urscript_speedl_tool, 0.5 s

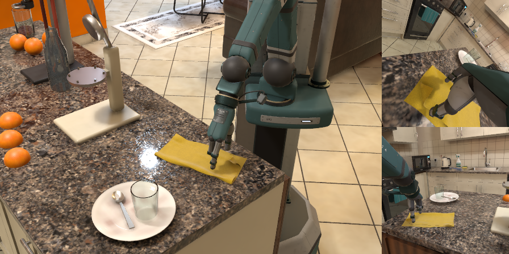R 82 730 950, 2 100 3, -49 4 -87, 51, tips 15 2 125, 15 91 126, 7 43 74. Camera 758, 0 56 83, 100 0 0

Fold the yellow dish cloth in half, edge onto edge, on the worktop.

speedl(in_tool([0.003, 0.011, -0.028, -0.02, 0.11, 0.16]), a=5)
rq_move(195)
set_thumb([0.000, 0.035, 0.001])
set_index([0.000, -0.037, 0.000])
set_middle([0.000, 0.000, 0.000])
